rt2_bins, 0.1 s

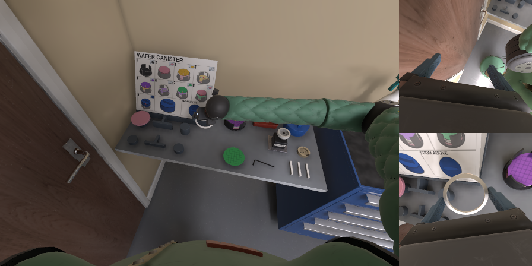R 708 -48 979, 54 17 -83, 12 -99 -12, 100. L -9 453 1543, 47 19 -86, 0 -98 -22, 110. Base. Head -2 52. Camera 135 -4 1594, 62 -2 -79, -3 -100 0

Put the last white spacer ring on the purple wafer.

0 133 109 127 125 136 125 32 128 128 128 128 128 128 0 128 128 128 128 128
